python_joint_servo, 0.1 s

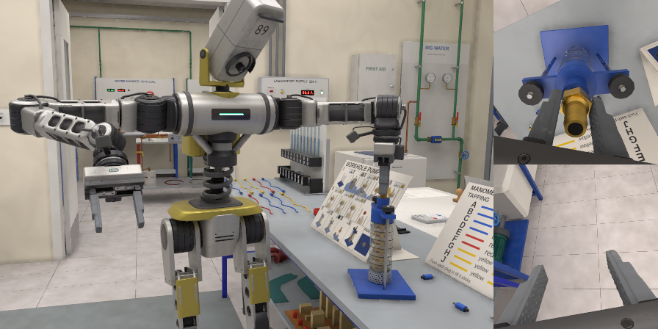R joints 76 90 -87 128 47 -48 -126, 454 -360 257, 72 1 -69, 1 -100 0, 65. L joints 92 68 -87 111 92 -93 87, 403 309 266, 1 0 -100, -70 72 -1, 31. Torso joints 478. Base. Camera 1283 -461 476, -91 40 -13, 40 92 1
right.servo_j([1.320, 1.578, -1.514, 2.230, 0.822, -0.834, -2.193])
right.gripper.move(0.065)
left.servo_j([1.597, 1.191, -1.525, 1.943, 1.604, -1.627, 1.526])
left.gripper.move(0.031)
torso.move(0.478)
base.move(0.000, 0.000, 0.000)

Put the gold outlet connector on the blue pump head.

left.servo_j([1.588, 1.193, -1.531, 1.945, 1.595, -1.614, 1.526])
left.gripper.move(0.017)
